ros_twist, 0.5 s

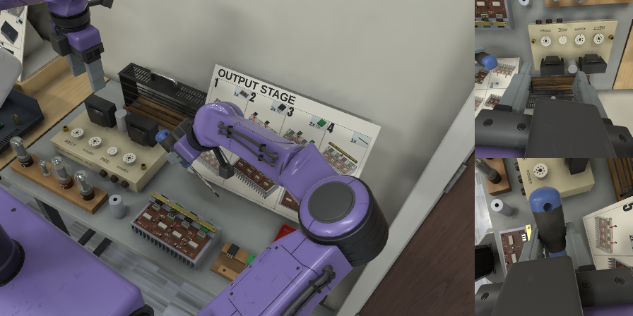R 472 80 986, 4 58 -82, 100 0 5, 33. L 426 269 1141, 0 0 -100, 15 99 0, 58. Base. Camera 10 -355 1709, 55 33 -76, 56 -83 4

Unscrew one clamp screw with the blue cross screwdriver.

right_twist: {linear: {x: -0.067, y: -0.007, z: 0.061}, angular: {x: 0.96, y: -0.01, z: -0.13}}
right_gripper: {position: 0.023}
left_twist: {linear: {x: -0.015, y: -0.215, z: 0.000}, angular: {x: 0.00, y: 0.00, z: 0.00}}
left_gripper: {position: 0.058}
cmd_vel: {linear: {x: 0.000, y: 0.000}, angular: {z: 0.000}}
